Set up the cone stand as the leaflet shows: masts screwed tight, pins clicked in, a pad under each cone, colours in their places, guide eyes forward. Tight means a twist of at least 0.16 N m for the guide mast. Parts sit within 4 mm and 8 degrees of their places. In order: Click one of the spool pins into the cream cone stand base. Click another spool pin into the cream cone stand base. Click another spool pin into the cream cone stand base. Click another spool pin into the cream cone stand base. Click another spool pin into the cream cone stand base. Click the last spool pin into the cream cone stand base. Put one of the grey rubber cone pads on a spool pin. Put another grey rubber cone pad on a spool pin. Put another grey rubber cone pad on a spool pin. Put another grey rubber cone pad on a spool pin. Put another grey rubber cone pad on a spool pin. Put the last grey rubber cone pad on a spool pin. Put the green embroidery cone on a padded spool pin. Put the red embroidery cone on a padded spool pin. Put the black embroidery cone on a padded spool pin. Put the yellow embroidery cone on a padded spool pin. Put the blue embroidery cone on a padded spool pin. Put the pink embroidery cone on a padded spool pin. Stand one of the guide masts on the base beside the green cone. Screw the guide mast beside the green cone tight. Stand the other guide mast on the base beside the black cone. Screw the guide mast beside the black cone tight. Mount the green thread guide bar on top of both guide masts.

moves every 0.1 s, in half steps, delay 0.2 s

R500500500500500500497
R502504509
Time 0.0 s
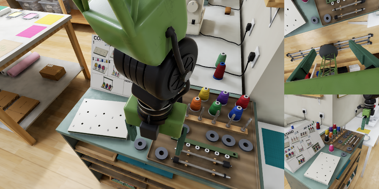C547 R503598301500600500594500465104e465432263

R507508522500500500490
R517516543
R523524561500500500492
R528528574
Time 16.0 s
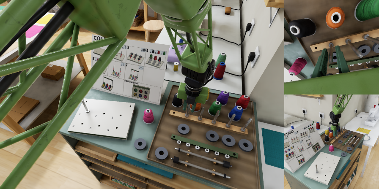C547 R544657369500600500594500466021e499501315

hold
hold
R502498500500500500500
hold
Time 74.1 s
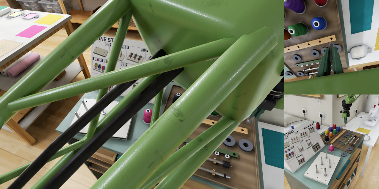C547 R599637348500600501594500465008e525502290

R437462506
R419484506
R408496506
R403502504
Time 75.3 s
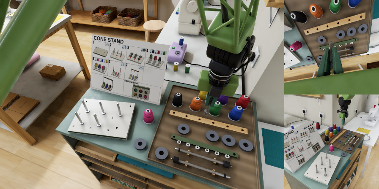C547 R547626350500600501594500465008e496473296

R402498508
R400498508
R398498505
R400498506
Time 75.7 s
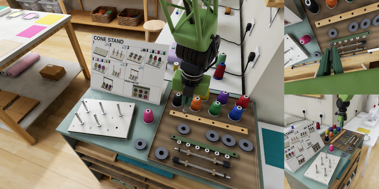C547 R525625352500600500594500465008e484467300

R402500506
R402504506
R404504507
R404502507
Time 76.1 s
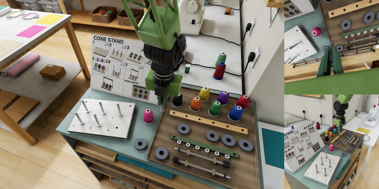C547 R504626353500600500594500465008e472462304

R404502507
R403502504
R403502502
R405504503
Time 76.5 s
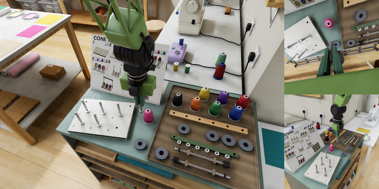C547 R486626354500600500594500465008e459459308

R411508504
R427524504
R448544504
R470566504
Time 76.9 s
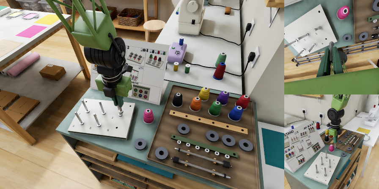C547 R465629355500600500594500465008e448459312

R489578504
R498574502
R500564500
R498546498
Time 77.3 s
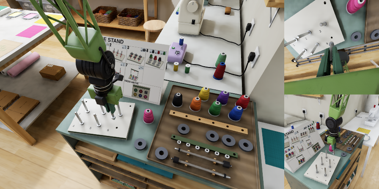C547 R461642356500600500594500465008e449470322

R500532500
R500518500
hold
hold
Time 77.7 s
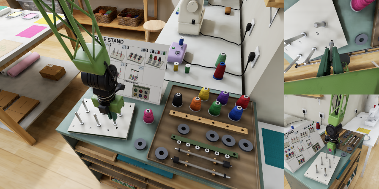C547 R461651356500600500594500465008e450476327

hold
hold
R500504500
R502510500
R502514500
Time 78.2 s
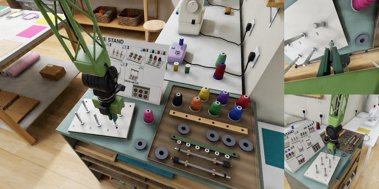C547 R461652356500600500594500465008e450477327

R500512498
R500510498
R502512500
R502512500
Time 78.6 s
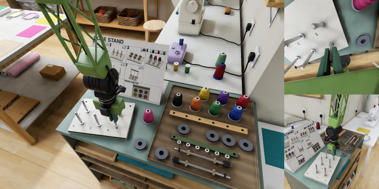C547 R461654355500600500594500465008e451479328

R500512500
R500514500
R500516500
R502518500
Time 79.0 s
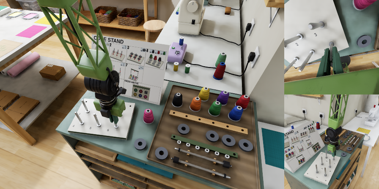C547 R461656355500600500594500465008e451480329

R502518500
R500500500
hold
hold
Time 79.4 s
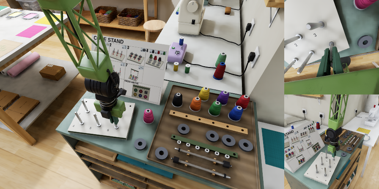C547 R461657355500600500594500465008e452481330

hold
hold
hold
R502498500
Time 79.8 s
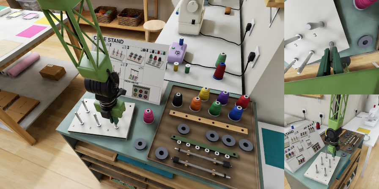C547 R461657355500600500594500465008e452481330

R502494500
hold
hold
hold
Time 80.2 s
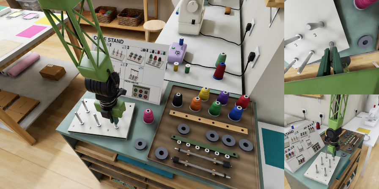C547 R461657355499600500594501465008e452481330

R502498500500500498518
R502500500
hold
R500502500500500500500
hold
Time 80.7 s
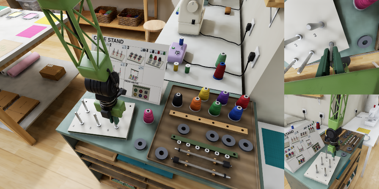C547 R462657355500600500594500465023e452481330

hold
hold
hold
R500488500500500500504
R500474500
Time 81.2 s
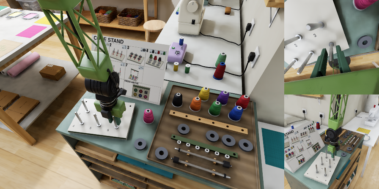C547 R462657355500600500594500465027e452481330

R500456498
R500444500500500500504
R508436500
R518436500500498500500
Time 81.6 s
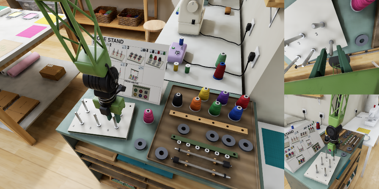C547 R462649355500600500594500465035e450474325

R542452495500488500500
R564472490500476500505
R583490486500470500500
R590500484500468500500
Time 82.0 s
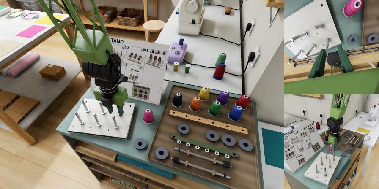C547 R472638354500600501597500477040e454466317

R594506483500468500500
R596506483500470500504
R596504483498470500500
R596504485500468500500
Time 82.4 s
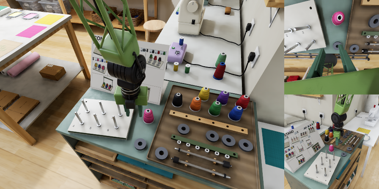C547 R490639351499600501600501497044e468468312

R594506485500468500500
R592506482500468498504
R594506483500468498500
R596508483500470500500
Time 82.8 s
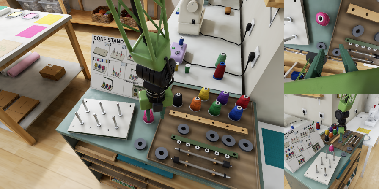C547 R510640348499600500598501521048e481472307

R596508485500470500500
R592506484500468498504
R590504484500468498500
R592504482500470500500
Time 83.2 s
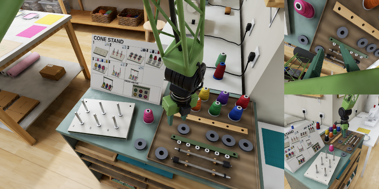C547 R530641344499600500590501543052e494476301

R592506482500470500500
R592504482500468498504
R594504483500468498500
R596504483500470498500
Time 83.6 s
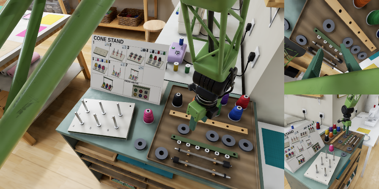C547 R552642340499600500576500565056e505482296

R598506483500470500503
R598502485500468500505
R596506485500468498500
R594506483500470498500
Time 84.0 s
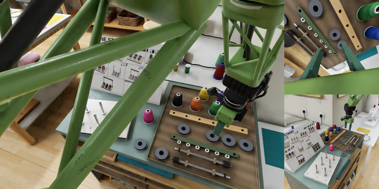C547 R572643336499600500559501581061e516489290

R588506483500470500500
R586510485500470500503
R568528489500476498500
R547550492500484498500
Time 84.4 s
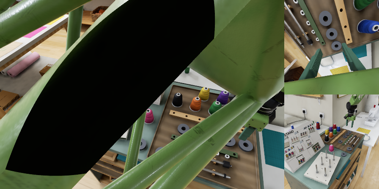C547 R591645333499600500539501592064e526497285

R525572498
R509584498
R500578498
R498564498
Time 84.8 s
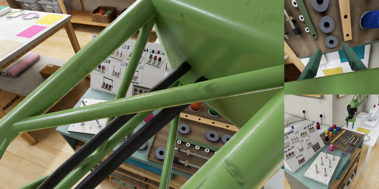C547 R595660332499600499535501594064e532510286

R498548498
R500534500
R500518500
hold
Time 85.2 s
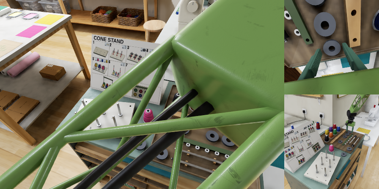C547 R595669331500600500535501594064e535518288

hold
hold
hold
R500502502500500500496
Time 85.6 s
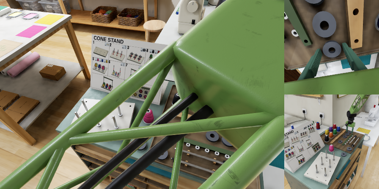C547 R595670332500600500535500594064e535518288

R500504502500500500477
hold
hold
hold
hold
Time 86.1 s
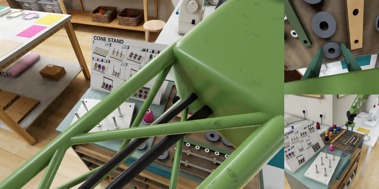C547 R595671332500600500535500594051e535519288

hold
R500488500
R502474502
R502458502
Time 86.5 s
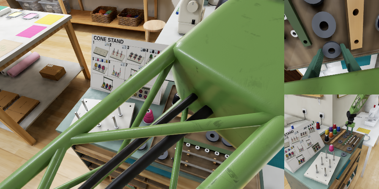C547 R595670332500600500535500594051e535518288

R500446502
R498430500
R498416498
R498412498
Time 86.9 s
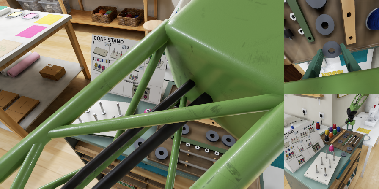C547 R595658332500600500535500594051e532510286

R496414499
R480428506
R458448513
R435472522
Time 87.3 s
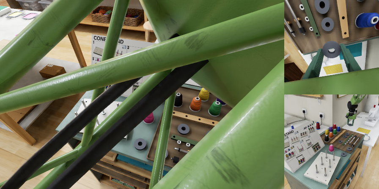C547 R594641332500600500535500594051e527497283

R418488526
R410496527
R410498527
R410498527
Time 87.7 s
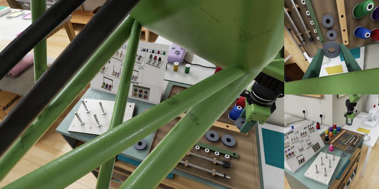C547 R575637338500600500535500594051e517488288

R408498526
R408500526
R410500525
R410502527
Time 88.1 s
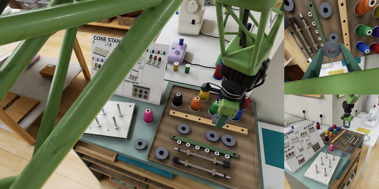C547 R558636343500600500535500594051e507482294

R409498529
R407496528
R408498526
R410500525
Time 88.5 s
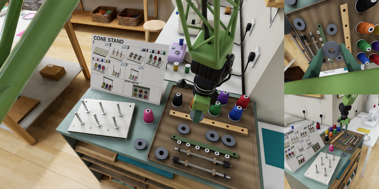C547 R536636349500600500535500594051e496477300

R410498525
R408496526
R409496529
R409498529
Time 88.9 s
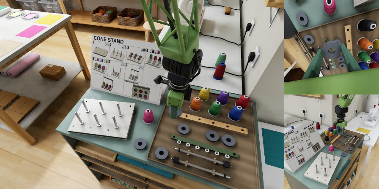C547 R519636354500600500535500594051e484473306

R410498527
R408498526
R408498526
R406500526
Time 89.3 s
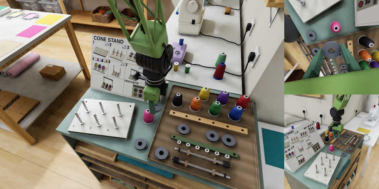C547 R499636360500600500535500594051e471471312

R408502524
R408504524
R410502525
R410498527
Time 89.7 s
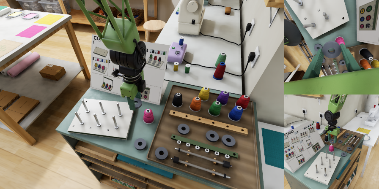C547 R480636365500600500535500594051e458469318

R410498527
R410498527
R412498525
R416498526
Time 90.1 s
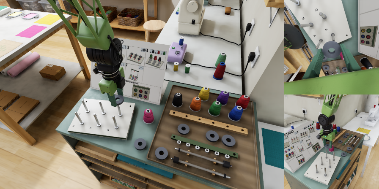C547 R458635372500600500535500594051e444468322

R423504523
R441516517
R462528512
R484532507
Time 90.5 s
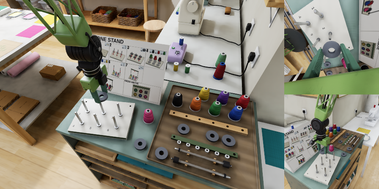C547 R444637376500600500535500594051e433469326

R496528501
R500514498
R500506500
hold
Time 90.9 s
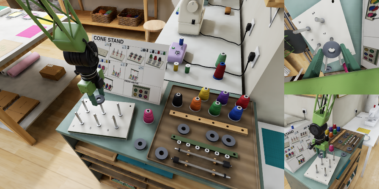C547 R442642376500600500535500594051e432473330

R500500500
R500500500
R500510500
R500522500
R502534500
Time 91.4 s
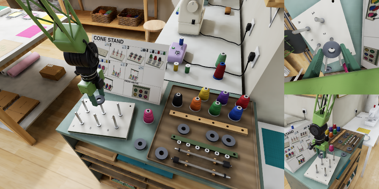C547 R442642376500600500535500594051e432474330

R504542499
R502550498
R500552500
R500550502
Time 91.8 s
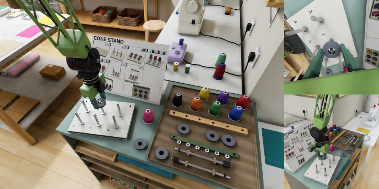C547 R443650376500600500535501594051e434481335

R502548502
R502540502
R500528500
R500512500
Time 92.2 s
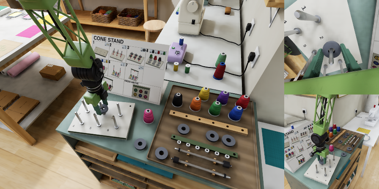C547 R443661377500600499535501594051e435489340

R500504500
hold
hold
hold
